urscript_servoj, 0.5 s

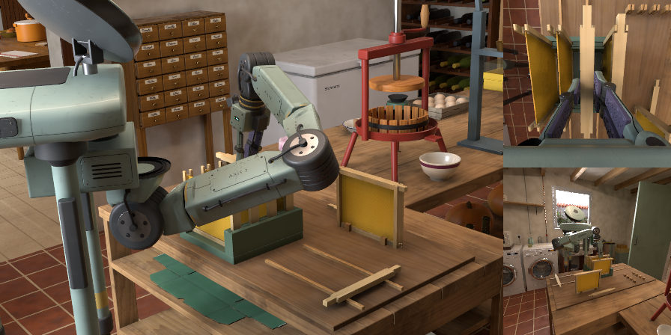R joints 19 105 -61 114 -59 94 -16, 486 305 1037, -13 22 -97, 87 49 0, 21. Torso joints 616. Base. Camera 242 -1408 1583, 14 94 -31, 99 -16 -5
servoj([0.3402, 1.8388, -1.0723, 1.9837, -1.0265, 1.6441, -0.2774])
rq_move(210)
set_torso([0.616])
set_base([0.000, 0.000, 0.0000])

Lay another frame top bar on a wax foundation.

servoj([0.3479, 1.8244, -1.0877, 2.0059, -1.0416, 1.6294, -0.2759])
rq_move(254)
